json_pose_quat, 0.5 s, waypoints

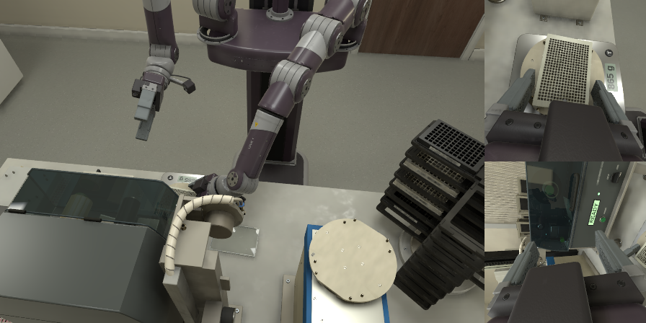R 498 -294 332, 97 -3 -25, -25 -30 -92, 94. L 523 -216 54, -7 -74 -67, -99 10 -1, 94. Camera 1043 29 920, -62 -10 -78, -13 99 -2
{"right": {"position": [0.498, -0.294, 0.332], "rotation": [0.353, -0.633, 0.473, -0.500], "gripper": 0.094}, "left": {"position": [0.523, -0.216, 0.054], "rotation": [0.298, 0.611, -0.680, 0.275], "gripper": 0.094}}

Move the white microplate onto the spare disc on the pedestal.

{"left": {"position": [0.525, -0.215, 0.054], "rotation": [0.298, 0.611, -0.679, 0.277]}}
